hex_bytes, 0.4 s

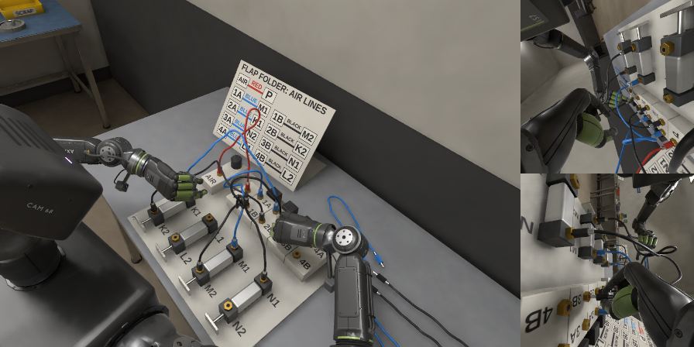R 94 735 516, -16 71 69, -98 -19 -3, 0, tips 12 35 123, 17 56 125, 6 45 62, -10 42 56, -22 42 51. L -119 638 573, 87 34 35, -37 -1 93, 11, tips 15 -28 124, 15 -66 125, 6 -43 74, -10 -40 66, -21 -39 60. Base. Camera 826, 4 71 70, 100 -6 0

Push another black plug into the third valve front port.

8167FF823800800800FFF800800800800800800800800800800800800800800800800800800800800800E1A800800800800800800800800800800800800800800800800800800
